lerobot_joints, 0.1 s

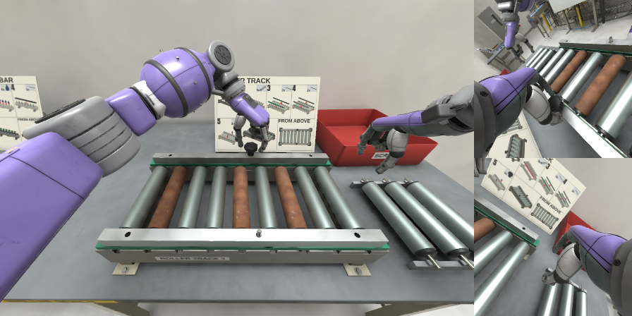R joints 132 81 -84 120 -105 73 -140, 500 -325 964, 0 0 -100, 100 1 0, 35, tips 15 12 124, 14 81 125, 6 44 74, -10 40 66. L joints 123 8 -71 50 113 -92 -69, 574 -40 951, 0 0 -100, 41 91 0, 29, tips 15 -16 124, 15 -77 125, 6 -44 74, -10 -40 66. Torso joints 315. Base. Head 0 39. Camera 202 0 1207, 78 0 -63, 0 -100 0
{"right_j1.pos": 132.5, "right_j2.pos": 81.1, "right_j3.pos": -83.9, "right_j4.pos": 119.5, "right_j5.pos": -104.8, "right_j6.pos": 73.1, "right_j7.pos": -140.1, "right_grip.pos": 37, "right_thumb_x.pos": 14.8, "right_thumb_y.pos": 12.0, "right_thumb_z.pos": 124.2, "right_index_x.pos": 14.4, "right_index_y.pos": 81.1, "right_index_z.pos": 125.4, "right_middle_x.pos": 6.4, "right_middle_y.pos": 43.6, "right_middle_z.pos": 74.5, "right_ring_x.pos": -9.8, "right_ring_y.pos": 40.1, "right_ring_z.pos": 66.1, "left_j1.pos": 123.0, "left_j2.pos": 8.2, "left_j3.pos": -71.5, "left_j4.pos": 50.0, "left_j5.pos": 112.7, "left_j6.pos": -91.6, "left_j7.pos": -68.9, "left_grip.pos": 31, "left_thumb_x.pos": 14.6, "left_thumb_y.pos": -16.0, "left_thumb_z.pos": 124.4, "left_index_x.pos": 15.4, "left_index_y.pos": -76.9, "left_index_z.pos": 125.5, "left_middle_x.pos": 6.2, "left_middle_y.pos": -43.8, "left_middle_z.pos": 73.9, "left_ring_x.pos": -10.2, "left_ring_y.pos": -40.1, "left_ring_z.pos": 66.1, "t1.pos": 314.7, "forward.pos": 0.0, "left.pos": 0.0, "turn_left.pos": 0.0, "pan.pos": 0.0, "tilt.pos": 38.9}

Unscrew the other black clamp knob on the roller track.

{"right_j1.pos": 132.5, "right_j2.pos": 81.1, "right_j3.pos": -83.9, "right_j4.pos": 119.6, "right_j5.pos": -104.8, "right_j6.pos": 73.1, "right_j7.pos": -140.1, "right_grip.pos": 37, "right_thumb_x.pos": 14.8, "right_thumb_y.pos": 12.0, "right_thumb_z.pos": 124.3, "right_index_x.pos": 14.4, "right_index_y.pos": 82.0, "right_index_z.pos": 125.4, "right_middle_x.pos": 6.4, "right_middle_y.pos": 43.4, "right_middle_z.pos": 74.0, "right_ring_x.pos": -9.9, "right_ring_y.pos": 40.7, "right_ring_z.pos": 65.8, "left_j1.pos": 123.0, "left_j2.pos": 8.2, "left_j3.pos": -71.5, "left_j4.pos": 50.1, "left_j5.pos": 112.7, "left_j6.pos": -91.5, "left_j7.pos": -68.8, "left_grip.pos": 25, "left_thumb_x.pos": 14.6, "left_thumb_y.pos": -21.0, "left_thumb_z.pos": 124.4, "left_index_x.pos": 14.4, "left_index_y.pos": -71.9, "left_index_z.pos": 125.5, "left_middle_x.pos": 6.2, "left_middle_y.pos": -43.8, "left_middle_z.pos": 74.0, "left_ring_x.pos": -10.2, "left_ring_y.pos": -40.6, "left_ring_z.pos": 65.9, "t1.pos": 314.7, "forward.pos": 0.0, "left.pos": 0.0, "turn_left.pos": 0.0, "pan.pos": 0.0, "tilt.pos": 38.9}
